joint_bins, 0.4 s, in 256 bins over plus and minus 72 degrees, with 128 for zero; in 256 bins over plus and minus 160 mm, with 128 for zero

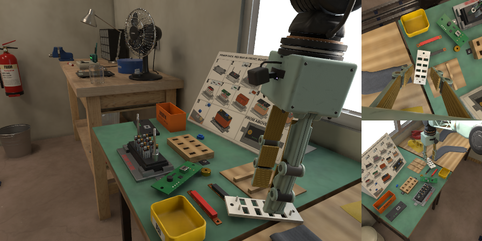R joints 28 70 44 1 73 1, 949 -486 60, -9 6 -99, 48 87 1, 64. Torso joints 155. Camera 620 -736 325, 46 82 -34, 88 -48 2

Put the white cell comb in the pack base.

128 128 128 128 128 128 93 128
